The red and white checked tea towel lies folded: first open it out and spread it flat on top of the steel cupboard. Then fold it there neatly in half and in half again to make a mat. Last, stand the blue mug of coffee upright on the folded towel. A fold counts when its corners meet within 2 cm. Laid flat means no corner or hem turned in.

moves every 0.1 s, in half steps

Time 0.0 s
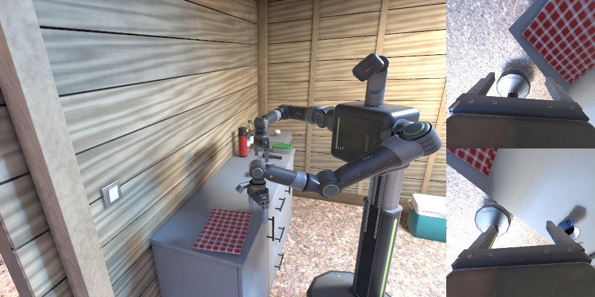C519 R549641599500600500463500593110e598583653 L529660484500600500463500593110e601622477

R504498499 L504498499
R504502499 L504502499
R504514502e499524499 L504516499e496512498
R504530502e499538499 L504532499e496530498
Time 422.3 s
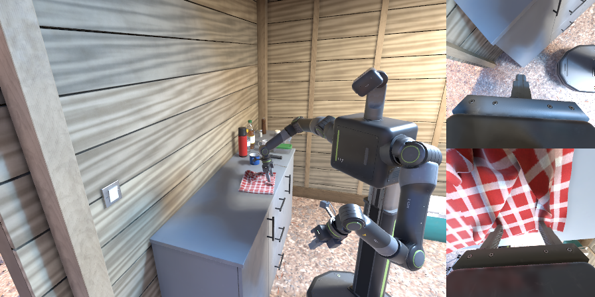C519 R573703653520598494539497592078e622608659 L573667440459583537589529535000e651668428

R508504509
hold
hold
hold
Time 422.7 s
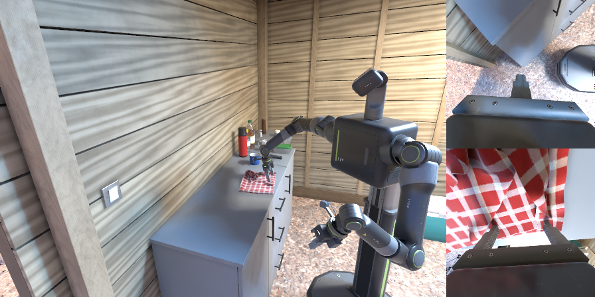C519 R574703654520598494539498592096e622607659 L573667440459583537589529534000e651668428

hold
hold
R504500499497502503500
R503498497493502504500
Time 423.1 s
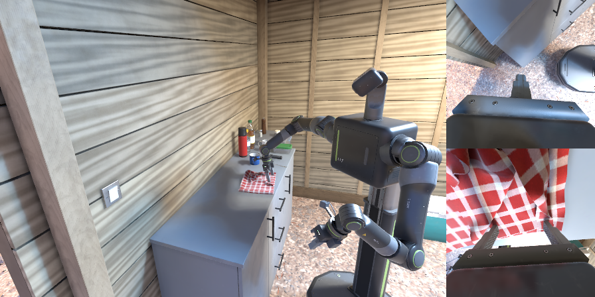C519 R574703654519598492539499592097e622607659 L573667440459583537589529534000e651668428

hold
hold
hold
R505500506496500501460
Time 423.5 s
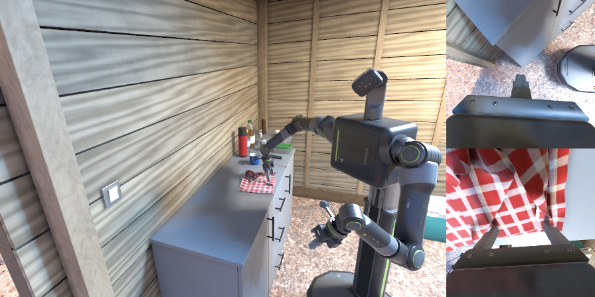C519 R574703654519598491539501592097e622606659 L573667440459583537589529534000e651668428

R509500513496500501460
R512500519497500503460
R513500520
R513500520496502501460
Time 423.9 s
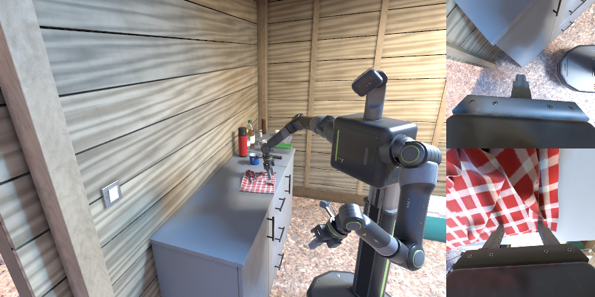C519 R576703659518598489539503592065e623604660 L573667440459583536589529534000e651668428

R510500518496502501468
R507502510
R504502502500498500500
R503504497510498496500
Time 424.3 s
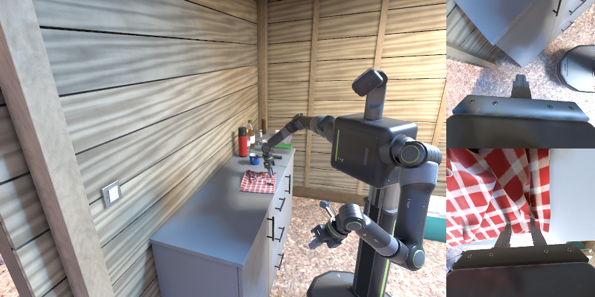C519 R577703661518598490539502592040e623603660 L573667440459583537589529534000e651668428

R503506497516498494500
R501504499512500495500
R501502499504500499500
hold
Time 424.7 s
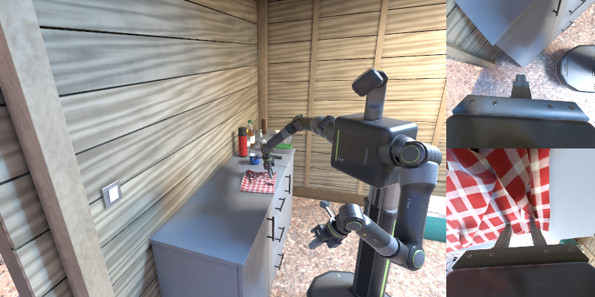C519 R576703661521598497539494592040e623605660 L573667440459583537589529534000e651668428

hold
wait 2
R503504500503500500500
hold
R504504499501500499500
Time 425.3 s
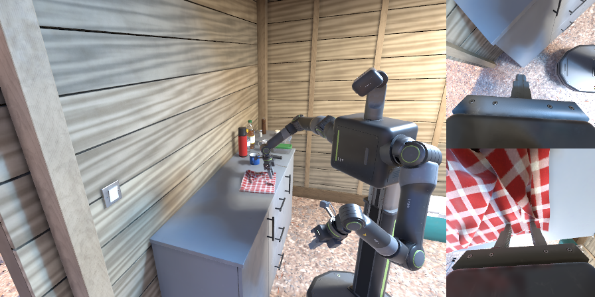C519 R576703661521598498538493592040e623605660 L573667440459583537589529534000e651668428

hold
R503504500
hold
R504504502500500500530
R508504509499500501500
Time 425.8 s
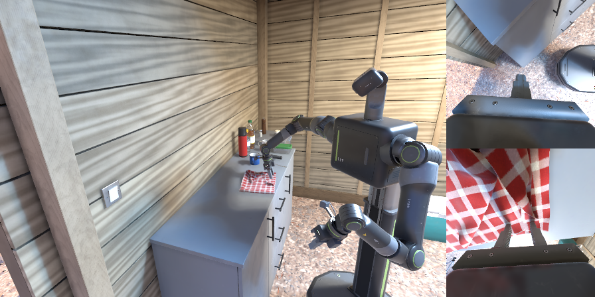C519 R576703661522598498538494592040e623606660 L573667440459583537589529534000e651668428

R510504518497502503500
R510504518497502503500
R509504510
R506504503500500500500
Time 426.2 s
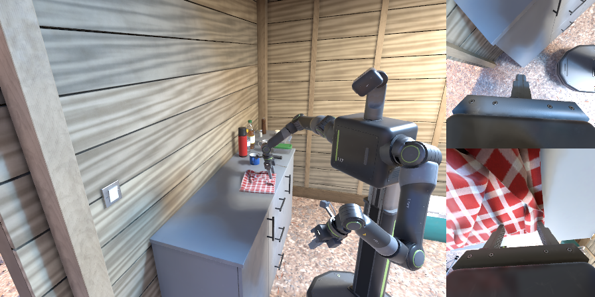C519 R578703664520598495539497592070e624604660 L573667440459583537589529534000e651668428

hold
hold
hold
hold
R509504510499500501534
